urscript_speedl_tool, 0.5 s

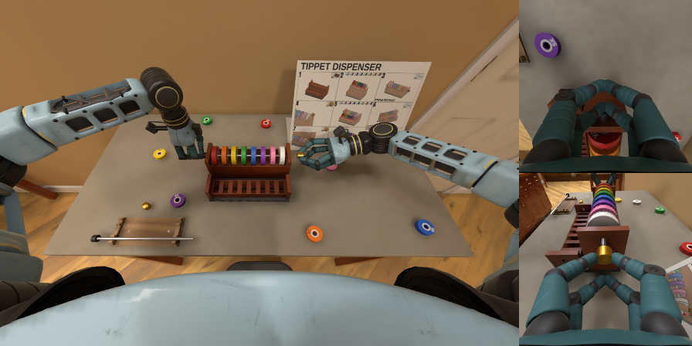R 147 458 342, -91 42 0, 1 1 100, 15, tips 19 -17 130, 19 14 130, -19 4 130, -19 -5 130. L -205 438 341, 0 100 0, 1 0 100, 0, tips 19 2 130, 19 -7 131, -19 -5 130, -19 5 130. Base. Head 0 58. Camera 543, 0 85 53, 100 0 0

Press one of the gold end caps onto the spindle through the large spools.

speedl(in_tool([0.006, -0.003, 0.016, -0.02, 0.00, -0.01]), a=5) # right
rq_move(254) # right
set_thumb([0.000, 0.000, 0.000]) # right
set_index([0.000, 0.000, 0.000]) # right
set_middle([0.000, 0.000, 0.000]) # right
set_ring([0.000, 0.000, 0.000]) # right
speedl(in_tool([0.000, 0.000, 0.000, 0.00, 0.00, 0.00]), a=5) # left
rq_move(255) # left
set_thumb([0.000, 0.000, 0.000]) # left
set_index([0.000, 0.000, 0.000]) # left
set_middle([0.000, 0.000, 0.000]) # left
set_ring([0.000, 0.000, 0.000]) # left
set_base([0.000, 0.000, 0.000])
set_head([0.00, 0.00])
